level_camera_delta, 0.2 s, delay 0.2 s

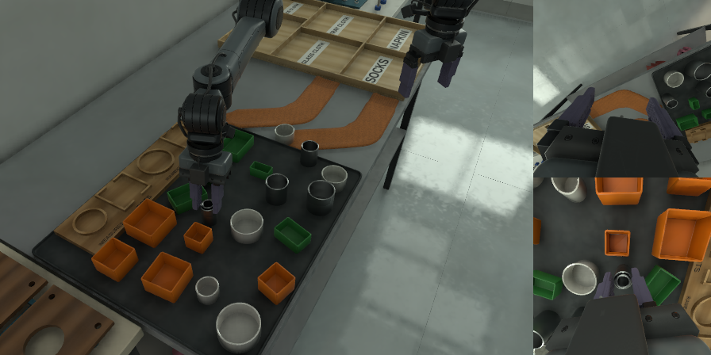R -122 677 599, -5 98 -19, -97 0 25, 34. L 344 513 798, 0 100 0, -92 0 -39, 94. Base. Camera 744, 0 71 71, 100 0 0

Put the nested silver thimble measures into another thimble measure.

R500489501500500500492 B500500500
